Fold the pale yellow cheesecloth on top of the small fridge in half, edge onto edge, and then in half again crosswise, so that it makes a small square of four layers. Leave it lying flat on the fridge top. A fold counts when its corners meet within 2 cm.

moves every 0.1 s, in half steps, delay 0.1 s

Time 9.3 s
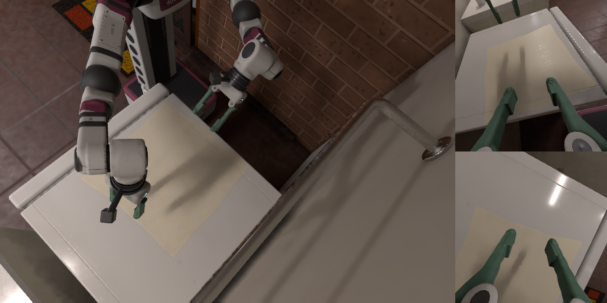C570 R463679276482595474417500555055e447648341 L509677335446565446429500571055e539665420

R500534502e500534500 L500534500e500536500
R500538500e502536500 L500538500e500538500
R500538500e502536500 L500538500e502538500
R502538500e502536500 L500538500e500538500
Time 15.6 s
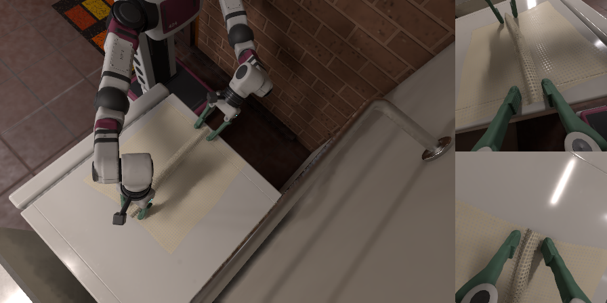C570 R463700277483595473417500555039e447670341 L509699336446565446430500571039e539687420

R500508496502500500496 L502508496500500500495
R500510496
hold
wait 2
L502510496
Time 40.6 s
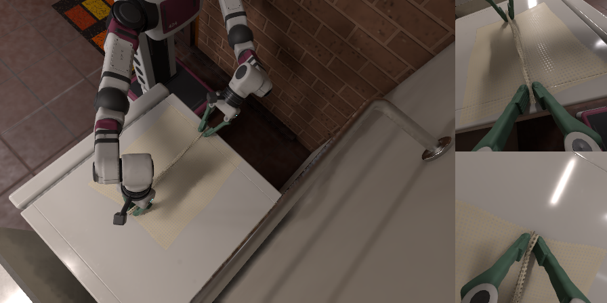C570 R463701277483595473417500555006e447671341 L509699336446564445429500571006e539688420

hold
L502510496
hold
L502508496
hold
hold
hold
L502510496
hold
L502508496
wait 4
L502510496
hold
L502508496
hold
R500512496502500500497 L502508496502500500497
hold
R500510496 L502510496
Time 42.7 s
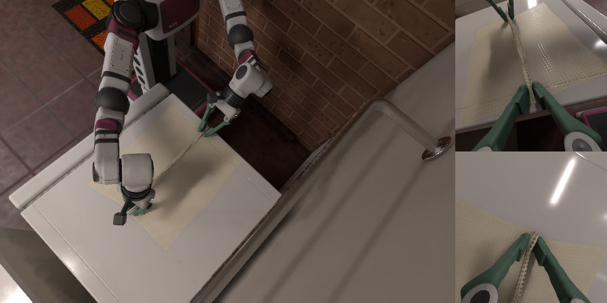C570 R463701277483595473417500555005e447671341 L509699336446564446429500571005e539688420

R498510496500500500508 L502510496502500498508
L502508496
hold
R500510496502500502495 L502508498500500500495
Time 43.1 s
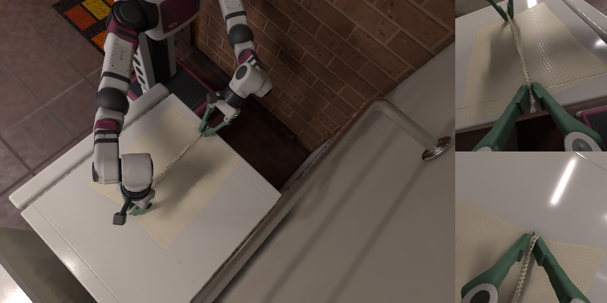C570 R463701277483595473416501555002e447671341 L509699336446565446429500571002e539687420

hold
hold
hold
hold
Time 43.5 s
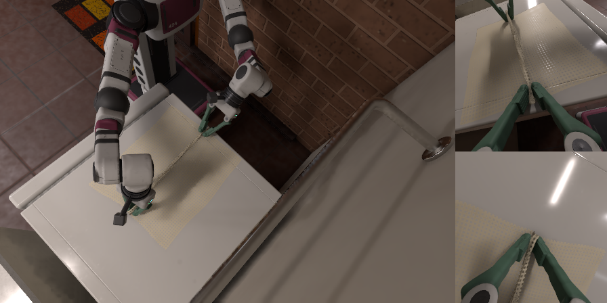C570 R463701277482595473416500555003e447671341 L509699336446564446429500571003e539688420

hold
L502510496
hold
L502508496
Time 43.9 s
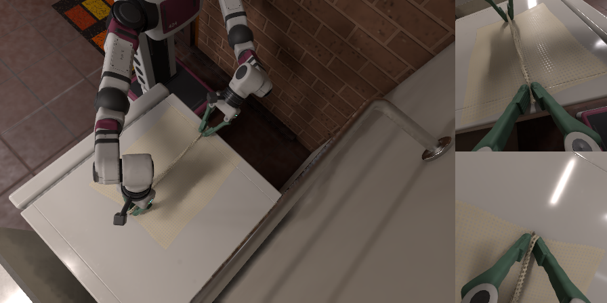C570 R463701277482595473416500555002e447671341 L509699336446564446429500571002e539688420

hold
hold
hold
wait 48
R500504498500502498500 L500502498
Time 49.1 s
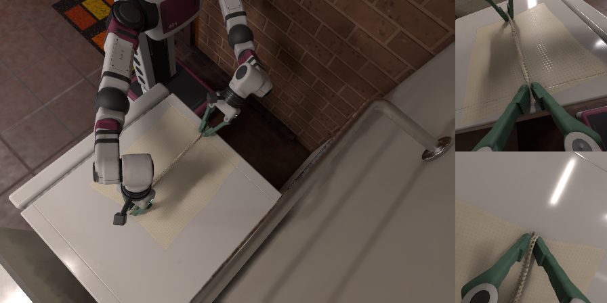C570 R463701277482595473416500555002e447671341 L509699336446564446429500571002e539688420

R500498498498502496500 L500496498
R498490500496500496500 L498488498
R496480504494500494500 L498480502
R496476506494500494500 L498476506
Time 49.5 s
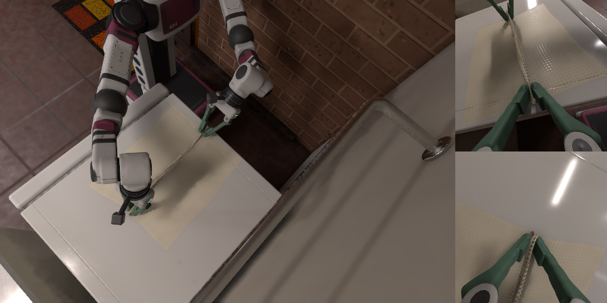C570 R463700277485595471417504555002e446671341 L509698335446565446429500571002e539687420

R494476508494500494500 L498476504
R494476506492500494500 L496476504
R494474506492500492500 L494474506
R494472506492500492500 L494472506
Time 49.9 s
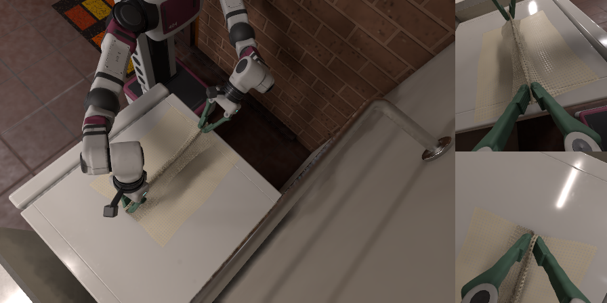C570 R462694278490593466417511555002e441672342 L508692336446565446429500571002e539684420

R492472508492498494500 L494470506
R492472508492498494500 L494470506
R492470508492498494500 L496470506
R490470509492498494500 L494468508
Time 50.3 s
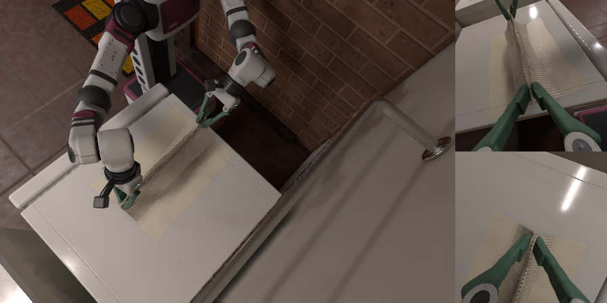C570 R460688279495592460417519553002e435671342 L506686338446565446429500571002e539680419

R487470511492498494500 L492468508
R487468511492498494500 L492468508
R488468509494498496500 L492468508
R487468511494496496500 L492468506
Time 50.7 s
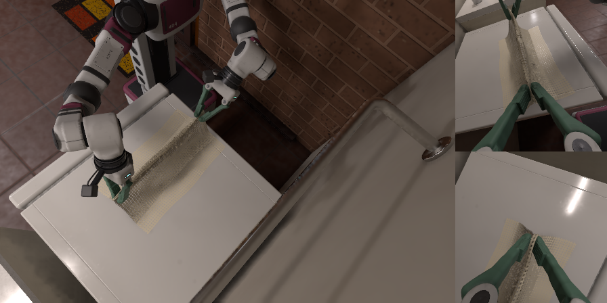C570 R457681282500589454418526551002e429669344 L505679339446565446429500571002e539676419

R487470513492496496500 L492470506
R487470511492496498500 L492470508
R487470511494496498500 L492470510
R487472511494496498500 L492474510
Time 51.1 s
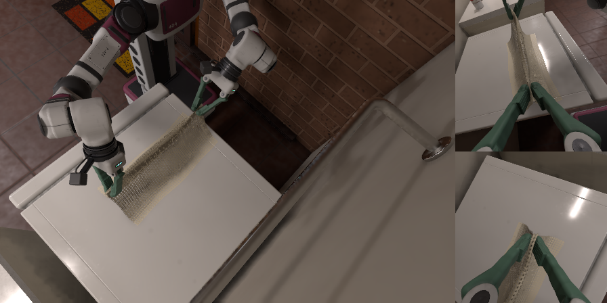C570 R454674284503586450417530546002e424666346 L503672340446565446429500571002e539671419

R487474511494496498500 L492474510
R488476509496496498500 L492476510
R488476509496496498500 L492478510
R488478509496496500500 L492478508
